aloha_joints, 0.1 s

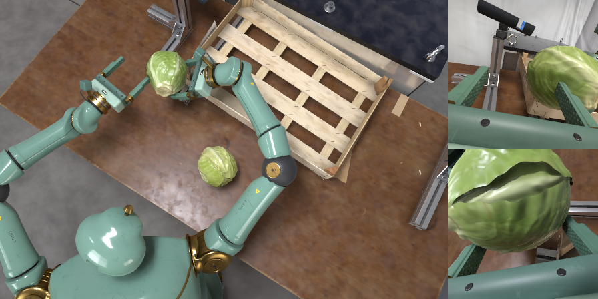R joints -6 132 38 77 -25 67 -83, 722 -258 940, 37 76 -54, 89 -45 -2, 105. L joints 152 11 -115 83 -20 -16 -28, 759 -129 981, 59 -81 0, -81 -59 0, 96. Torso joints 3. Camera 192 -272 1912, 28 -7 -96, -23 -97 0
[2.660, 0.199, -2.003, 1.447, -0.352, -0.277, -0.494, 0.87, -0.112, 2.310, 0.663, 1.345, -0.437, 1.177, -1.447, 0.95, 0.003]

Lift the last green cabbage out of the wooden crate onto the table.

[2.671, 0.308, -2.035, 1.577, -0.345, -0.329, -0.509, 0.87, -0.102, 2.320, 0.689, 1.494, -0.385, 1.022, -1.380, 0.92, 0.003]
